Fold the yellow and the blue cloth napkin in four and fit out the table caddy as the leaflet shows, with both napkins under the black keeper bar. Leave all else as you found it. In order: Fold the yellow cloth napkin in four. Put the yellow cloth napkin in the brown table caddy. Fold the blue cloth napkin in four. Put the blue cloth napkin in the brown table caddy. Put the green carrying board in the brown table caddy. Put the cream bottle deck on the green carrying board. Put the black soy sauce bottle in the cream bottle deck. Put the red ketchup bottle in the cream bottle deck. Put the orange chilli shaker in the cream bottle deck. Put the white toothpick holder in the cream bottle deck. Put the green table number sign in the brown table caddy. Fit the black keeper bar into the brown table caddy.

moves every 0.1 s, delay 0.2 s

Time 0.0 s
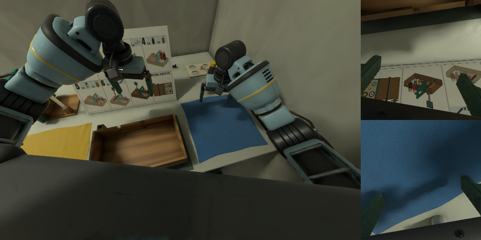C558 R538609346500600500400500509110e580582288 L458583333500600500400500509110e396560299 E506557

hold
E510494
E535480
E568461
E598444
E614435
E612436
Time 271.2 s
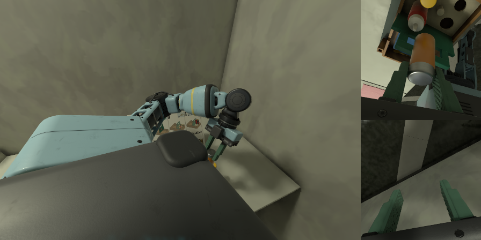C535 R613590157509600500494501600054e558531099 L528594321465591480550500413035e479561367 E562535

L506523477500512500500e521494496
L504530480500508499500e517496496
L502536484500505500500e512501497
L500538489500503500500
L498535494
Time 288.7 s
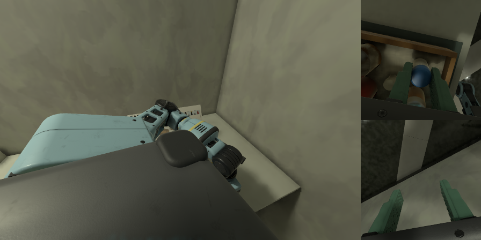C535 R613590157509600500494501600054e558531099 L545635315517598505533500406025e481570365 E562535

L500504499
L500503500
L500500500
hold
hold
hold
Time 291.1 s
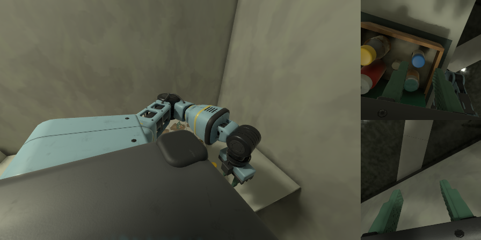C535 R613590157509600500494501600054e558531099 L547613316503600501545500411036e488561366 E562535

L500482502500486501500
L499485502500486500500
L499486501500486500500
L499485501500486500500
L499484502500486500500
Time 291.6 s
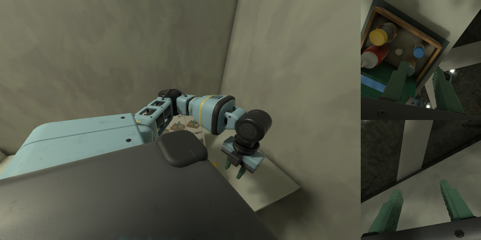C535 R613590157509600500494501600054e558531099 L547603317500600500566500425036e489557366 E562535

L499484502500486500500e499489501
L499483502500486500500
L499484501500486501500
L499485501500487500500
L500487502500489500500
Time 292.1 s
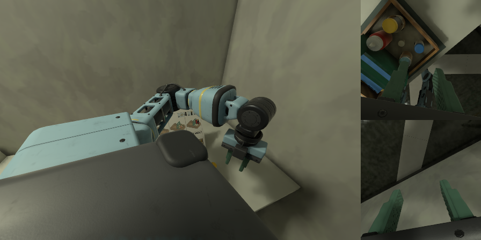C535 R613590157509600500494501600054e558531099 L547594317500600500584500445036e488552366 E562535

L499490502500492500500
L500494501500495500500
L500497500500497500500
hold
hold
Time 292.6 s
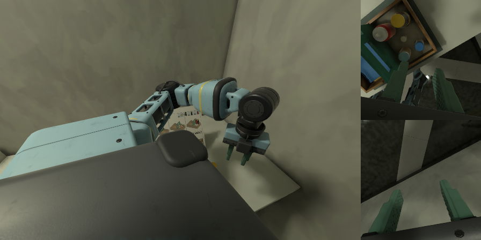C535 R613590157509600500494501600054e558531099 L546589318500600500590500457036e488550366 E562535

hold
B499499503
B496496512
B491492525
B486487538
B482483550
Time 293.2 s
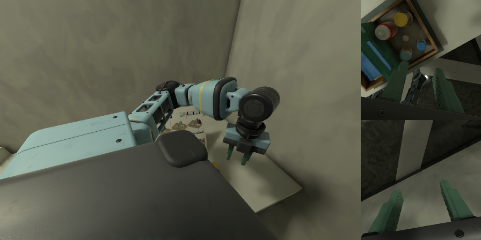C535 R613590157509600500494501600054e558531098 L546589318500600500591500458036e488550365 E562535

B479480560
B476477567
B475475572
B474474574
B474474575
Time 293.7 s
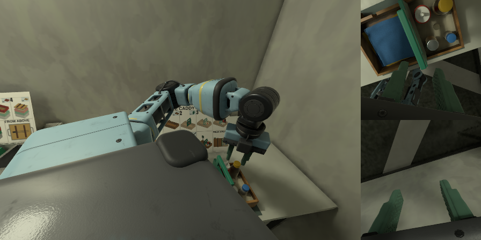C535 R613590157509600500494501600054e558531099 L546589318500600500591500457036e488550366 E562535

B475475573
B477477568
B479480560
B482483551
B486486541
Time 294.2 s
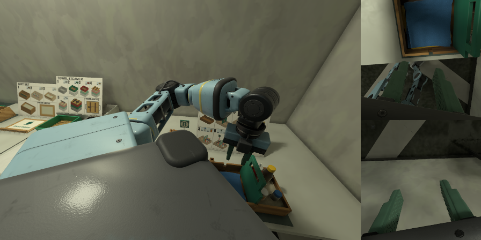C535 R613590157509600500494501600054e558531099 L546589318500600500590500457036e488550366 E562535

B490490529
B495495515
hold
hold
hold
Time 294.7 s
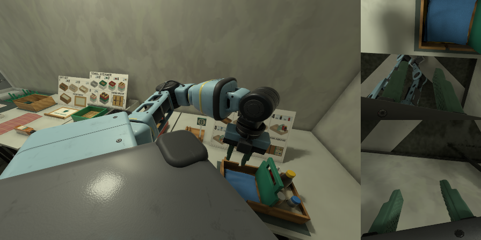C535 R613590157509600500494501600054e558531099 L546589318500600500590500457036e488550367 E562535

hold
hold
hold
hold
hold
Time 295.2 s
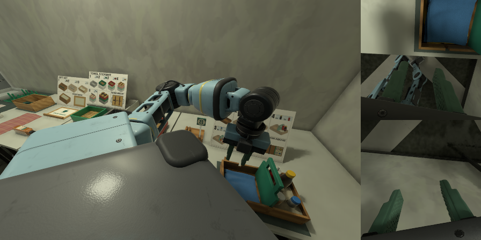C535 R613590157509600500494501600054e558531099 L546589318500600500590500457036e488550366 E562535

E492500
E469500
E441500
E422500
E424500
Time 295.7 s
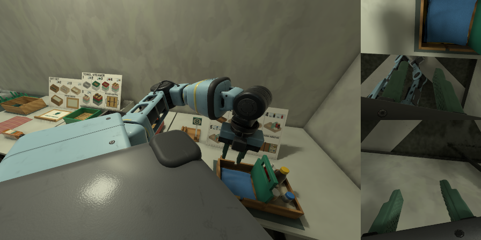C535 R620590169509600501483501599054e572531106 L537589322500600500594500467036e474550364 E556535

E446500
hold
hold
hold
hold
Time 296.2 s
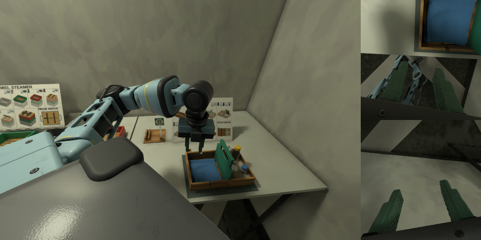C535 R632590205508600503457501590054e603531130 L511589329500600500600500494036e439550352 E540535

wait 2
L497500505500497500500
L493500511500493500500
L489501517500489500500
L486501521500486500500
L484501523500484500500
